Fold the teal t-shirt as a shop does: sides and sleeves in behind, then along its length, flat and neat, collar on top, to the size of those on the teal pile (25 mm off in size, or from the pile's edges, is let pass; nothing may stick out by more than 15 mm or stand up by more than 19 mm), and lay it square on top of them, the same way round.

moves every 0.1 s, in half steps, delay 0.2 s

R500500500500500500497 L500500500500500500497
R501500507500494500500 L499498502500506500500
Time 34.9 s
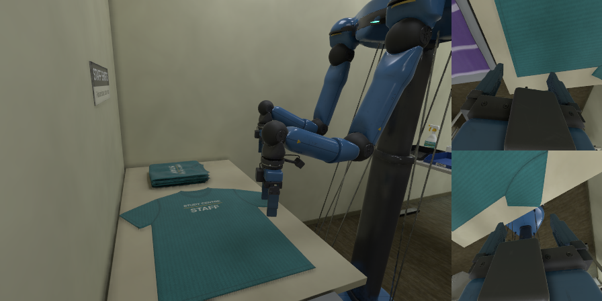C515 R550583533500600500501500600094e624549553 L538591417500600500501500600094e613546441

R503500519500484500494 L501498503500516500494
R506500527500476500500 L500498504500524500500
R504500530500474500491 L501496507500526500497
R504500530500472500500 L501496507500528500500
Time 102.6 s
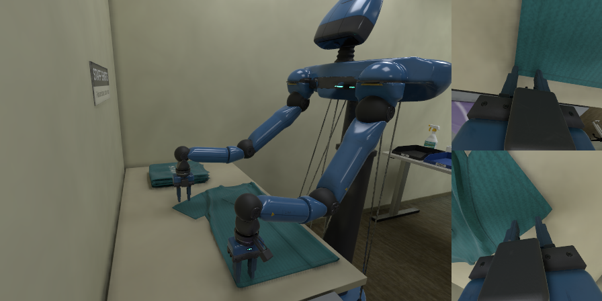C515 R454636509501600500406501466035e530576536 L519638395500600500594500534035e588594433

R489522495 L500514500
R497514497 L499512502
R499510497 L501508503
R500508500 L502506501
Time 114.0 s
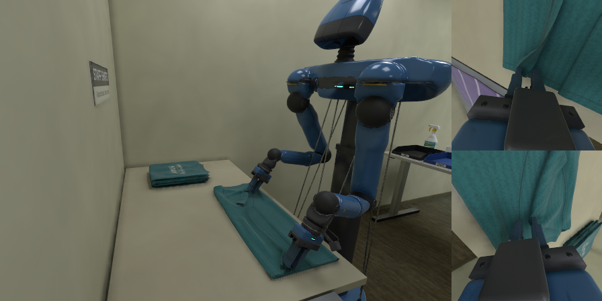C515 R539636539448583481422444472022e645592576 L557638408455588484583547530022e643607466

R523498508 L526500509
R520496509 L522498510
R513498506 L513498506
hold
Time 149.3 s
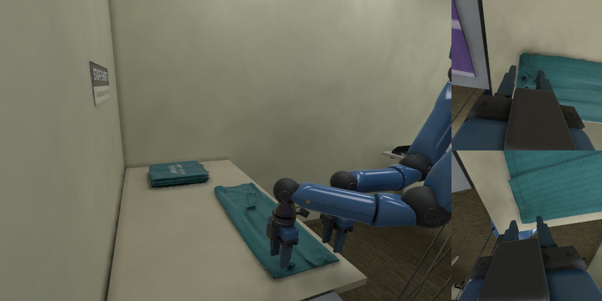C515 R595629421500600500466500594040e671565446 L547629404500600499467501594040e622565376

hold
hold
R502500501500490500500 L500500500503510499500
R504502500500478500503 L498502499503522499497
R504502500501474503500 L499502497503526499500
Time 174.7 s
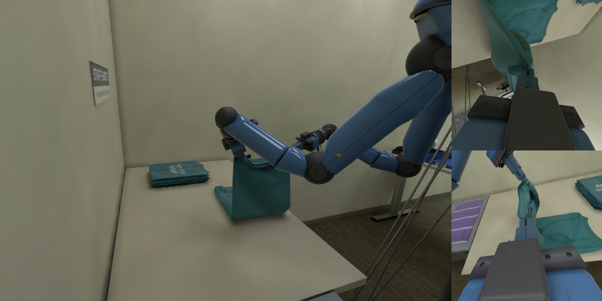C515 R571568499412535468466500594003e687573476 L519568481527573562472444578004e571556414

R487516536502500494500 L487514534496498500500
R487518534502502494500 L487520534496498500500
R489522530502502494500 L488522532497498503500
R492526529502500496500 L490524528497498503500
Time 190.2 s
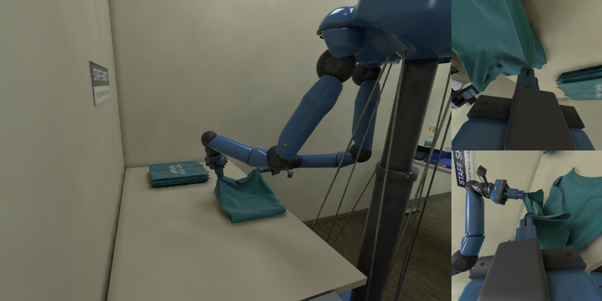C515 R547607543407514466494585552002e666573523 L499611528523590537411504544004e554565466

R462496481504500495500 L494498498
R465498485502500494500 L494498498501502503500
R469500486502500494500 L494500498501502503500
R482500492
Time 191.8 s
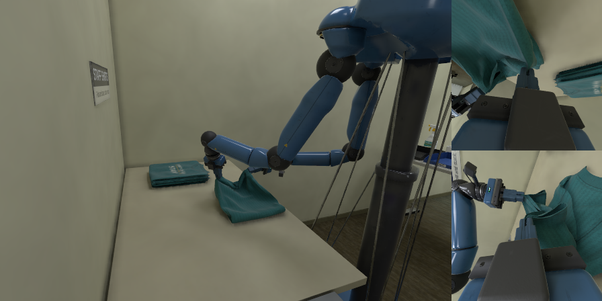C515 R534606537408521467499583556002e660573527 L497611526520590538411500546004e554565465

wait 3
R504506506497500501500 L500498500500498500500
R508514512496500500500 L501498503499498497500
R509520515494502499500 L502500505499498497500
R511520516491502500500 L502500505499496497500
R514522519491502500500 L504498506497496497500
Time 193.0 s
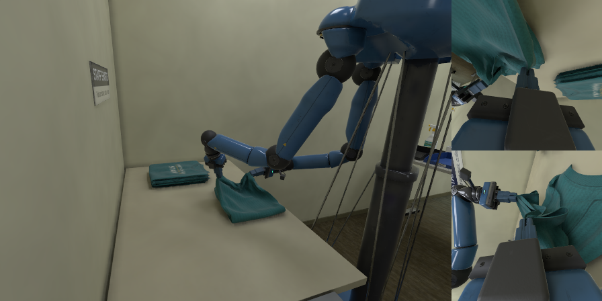C515 R538613543407516467499588547002e659573528 L498610528521591537409504542004e554564466

R517522525487502499500 L512500507497496497500
R520522524487502499500 L512500507497496497500
R520522524487502499500 L513502510497496497500
R520522524488502497500 L514502508497496497500
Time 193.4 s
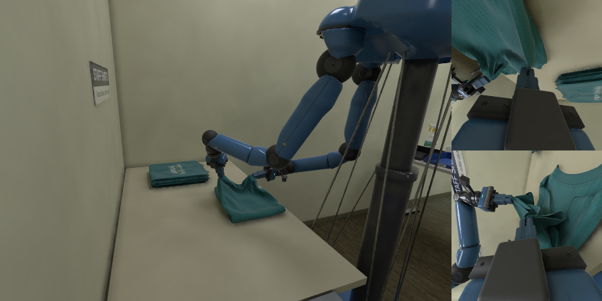C515 R543618549407514466499592539002e657573529 L500610530523591535409508540004e554564467

R520522524488502497500 L515502506498496495500
R518522523488500497500 L517502507498496495500
R516520522488500497500 L519502511498494495500
R516518522490502498500 L519502511498494495500
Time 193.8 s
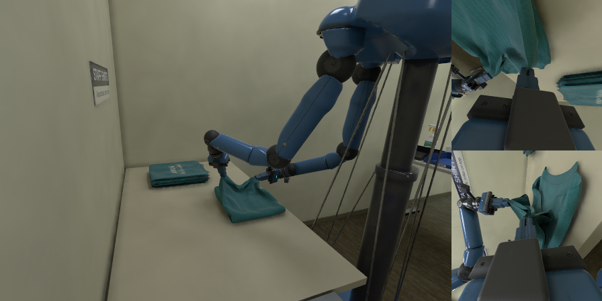C515 R547623554406512467501595530002e655573531 L503611532525591534408511537004e555564468

R517516521490502498500 L520500509498496495500
R514512517490500498500 L519500506500496496500
R513510516493502497500 L515502505500496496500
R507506509496502498500 L509500504499498497500
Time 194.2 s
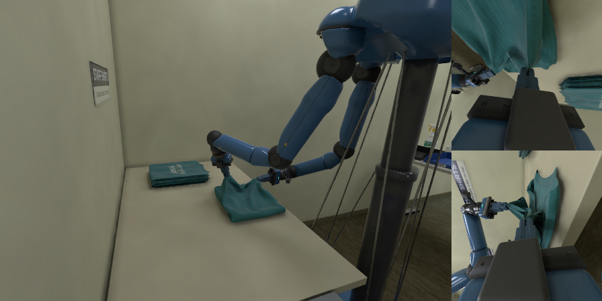C515 R551627559406511466503597522002e652573534 L507611534527590534407515533004e556565468

L504500502
R500500500
hold
hold
hold
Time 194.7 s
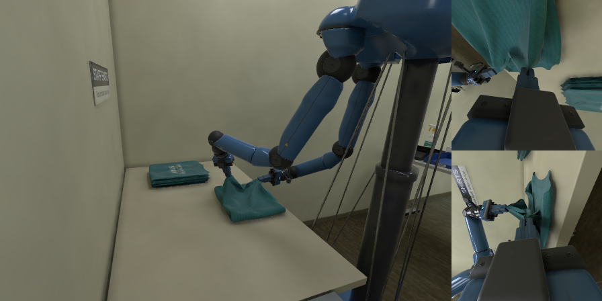C515 R552628560406510467504598520002e651573535 L509612535528590534407517532004e557565468

hold
R500500500 L495506502498496499500
R499500502498500499500 L491514505497492497500
L488518508495490496500
R497500501498500499500 L485518509495488496500
R497500503 L486518507493488495500
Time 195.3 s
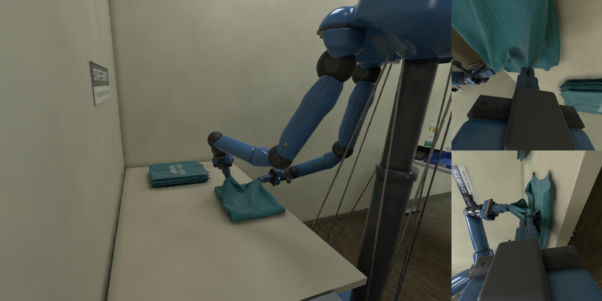C515 R552628561406510467504598520002e651573536 L508613535528590534406518530004e556565469

R498500504498500499500 L486518507493486495500
R501500503496500498500 L485518509495486496500
R498500504 L483520508494486498500
R498498504498500499500 L482518507494484499500
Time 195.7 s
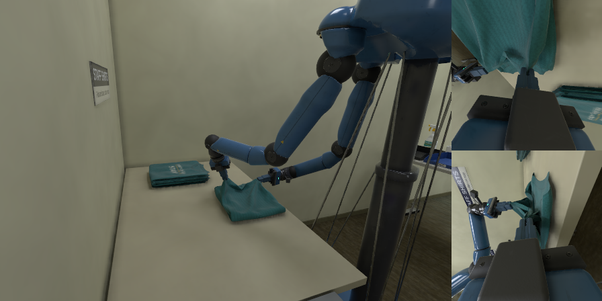C515 R551629561406510467504598519002e650573536 L505618537529590532405523520004e553563472

R498498504496500498500 L481520509494484498500
R498500506 L483520510494484498500
R497500507498500499500 L483518508492484499500
R497500507496500498500 L485516509492484499500
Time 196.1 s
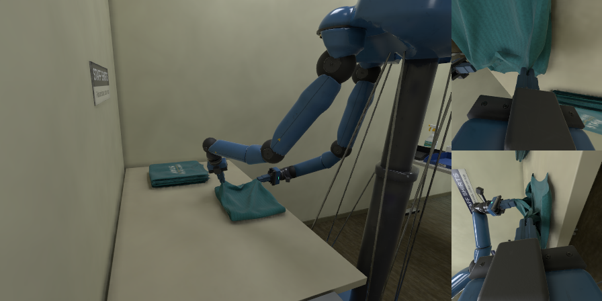C515 R551629562406511466505599516002e650572537 L501622539527591532404526508004e549560474

R498502506 L484512511494482498500
R497502507496502498500 L485510513494484498500
R493500510493502497500 L488508519496484500500
R493500512493502495500 L489506519495484502500
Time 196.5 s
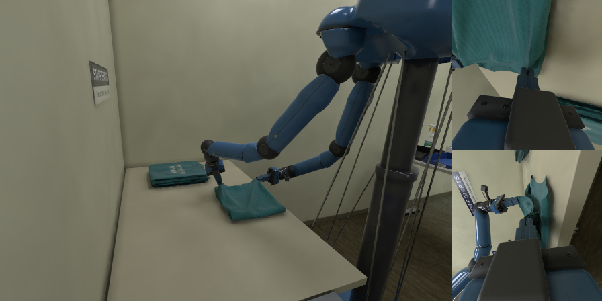C515 R550629563407511466506599514002e648572539 L497626541525592530404528494004e546557477

R494500515493500495500 L489506519495486502500
R495500517493500495500 L489504521496486500500
R495500517493502495500 L489502521496488500500
R494500515493502495500 L491502520497490501500
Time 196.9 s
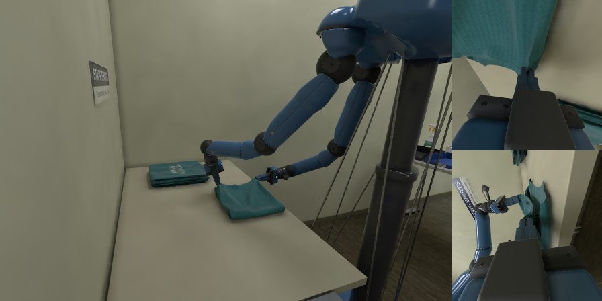C515 R549629566407512466509599509002e647572541 L495628545521593529405527482004e544554481

R493498512495500496500 L492500518497490501500
R497498507 L495500511
hold
hold
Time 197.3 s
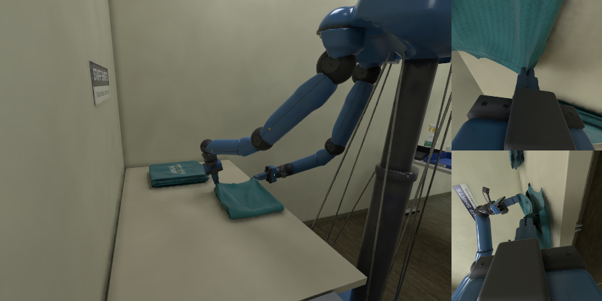C515 R547629569407514466513599505002e645571543 L492629550519594528407526473004e541550485

hold
L501498498500498500500
hold
L500500500
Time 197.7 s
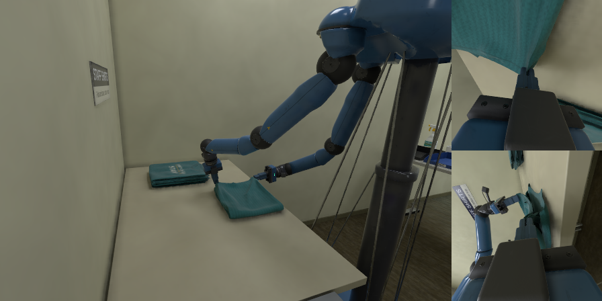C515 R548629570407514466513599505002e644571543 L492629550518594528407526473004e540550486

hold
R498502499 L500504500
R498506499499500502500 L503510499502500501500
R498510499498500504500 L503512499
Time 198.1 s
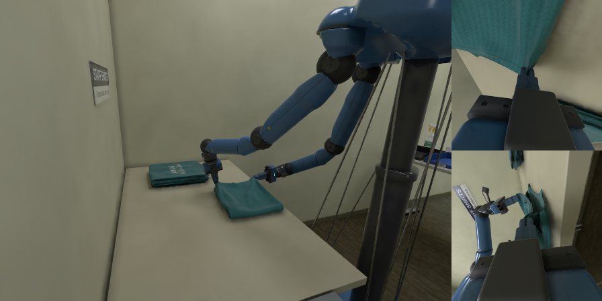C515 R547629570407514466513599505002e644571543 L492629550518594528407526472004e541550485

R498512499 L501514498
R496512500499500502500 L500514500502500501500
R498512499499500502500 L500514500502500501514
L498510499500500500506
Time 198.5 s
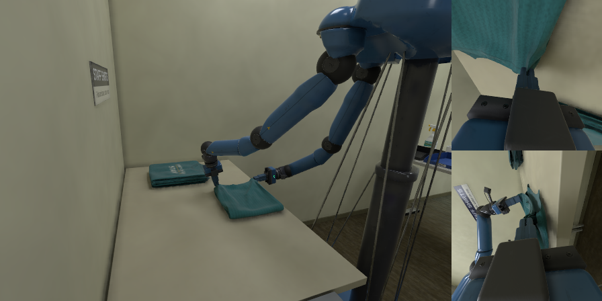C515 R547631570407512466511599504002e642570546 L493632550518594529407526473004e540550485

R500502500 L494504498500500500516
L493500497500498504500
L491500496499498508500
L494500498497498507500
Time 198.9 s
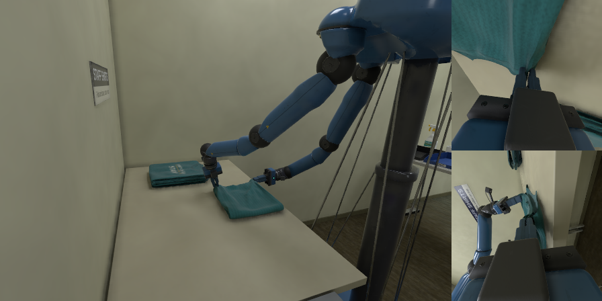C515 R547633570406511466510599504002e639569549 L492634550517594529407525473009e539548486

L496498498497498507500
L495498496496498509500
R500500500499500502500 L490498493495496511500
L485498494496496514500
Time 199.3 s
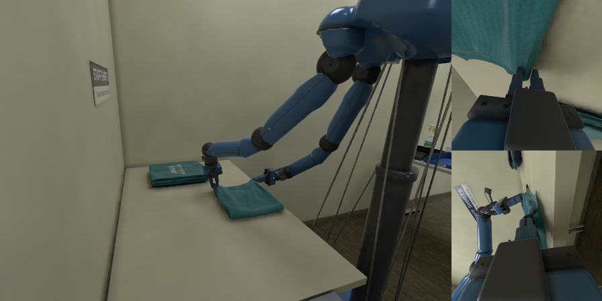C515 R547633570407511466510599504002e639569549 L490634549511596527406519471020e541551485

L482500490496498514500
R500498500 L482500492495498511500
L482500492496498509500
L482498490497498507500
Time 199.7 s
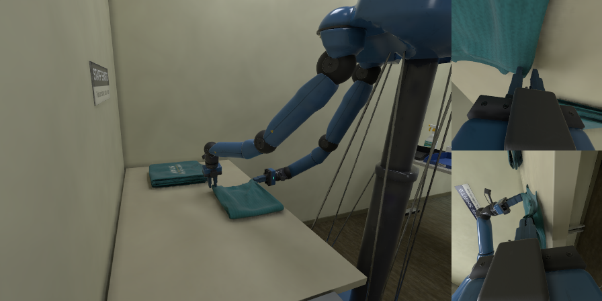C515 R547633570406510466509599504002e639568549 L487633548501597524405509469020e544554483

R500500500500500500514 L482494490497498507500
R500498500500500500507 L484484491499498508500
R501494498500500500514 L489474491498498506500
R501492498 L495464491
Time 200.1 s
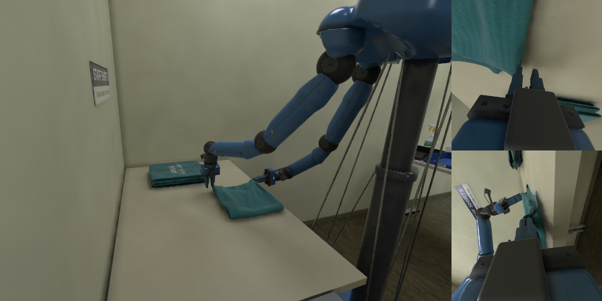C515 R547633570406510466509599504002e639568549 L483632546495597522406502467020e545554483

R501492498 L502452494
R502494501 L509448495
R504498502 L513446495500500500500
R512500503 L512452497
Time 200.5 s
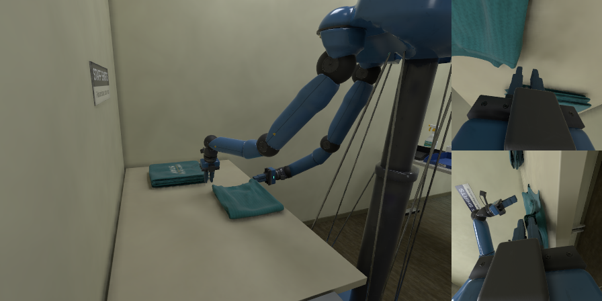C515 R547631569406510466510599504016e640569548 L482623544493597521406501466020e547556481

R519500506 L510462498
R526500509 L505472498
R530500511 L503484497
R532498512 L503490499
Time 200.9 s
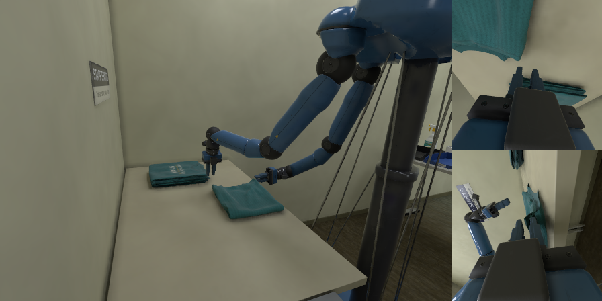C515 R550631571406510466510599504016e642570547 L485614543493597521406500466020e550558479

R534494513
R530490511 L500496500
R524482510
R515486506
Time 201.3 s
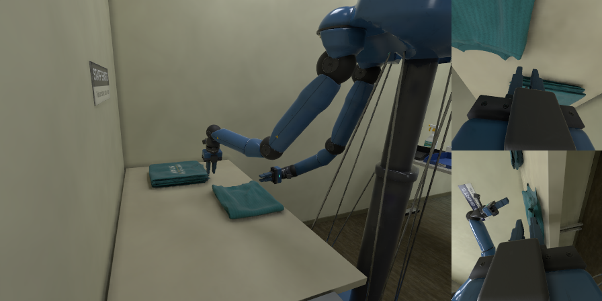C515 R557631573406510466510599504016e646571545 L485612543493597521406501466020e550559479

L500498500
R500498500
hold
hold
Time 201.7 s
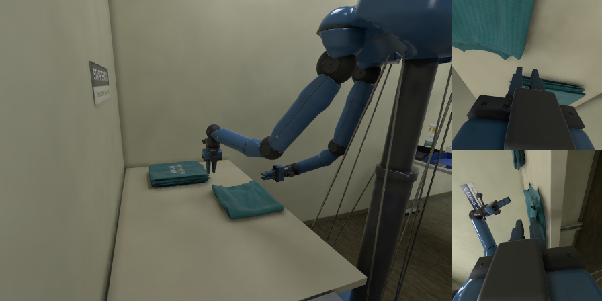C515 R560628574406510466510599504016e649572543 L485611543493597521406501466020e550559479

R501494498e501494498 L500494500
R501480498e501482498 L501480498e501482498
R500464500e501468498 L501464498e501468498
R500452500e505462493 L501454498e500460500
R501452498e506462492 L500452500e500460500
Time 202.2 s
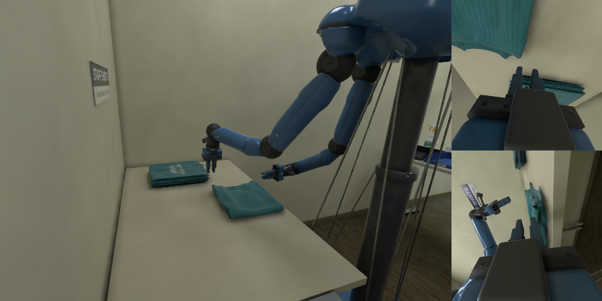C515 R560626574406510466510599504016e649570542 L485609543493597521406501466020e550557479

R501460498e502462496 L500458500e500462500
R500460500e500462500 L500460500e500462500
R499460502e500460500 L500462500e500462500
R500460500e500460500 L500462500e500462500
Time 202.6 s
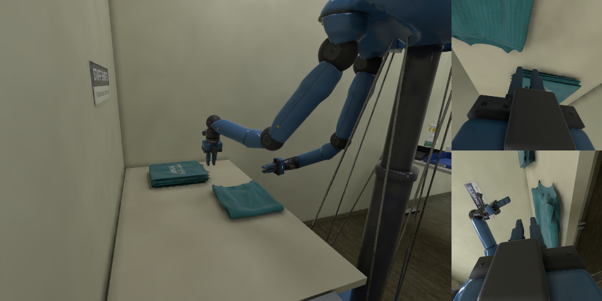C515 R560616574406510466510599504016e650561541 L485599543493597521406500466020e550548479

R500464500e499460502 L500464500e501462498
R500474500e493458510 L500474500e503462499
Re493474510 Le503478499
hold
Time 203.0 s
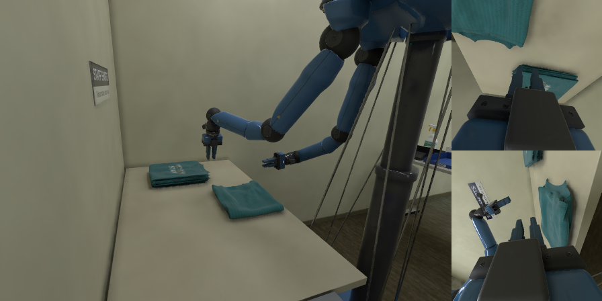C515 R560608574406510466510599504016e650553541 L485591543493597521406501466020e550539479

L500500500
R500498500
hold
B500500501
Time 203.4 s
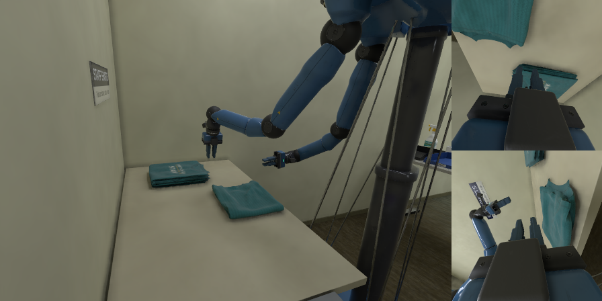C515 R560606575406510466509599504016e649550543 L485590543493597521406501466020e550537479

B500500509
B500500522
B500500536
B500500548
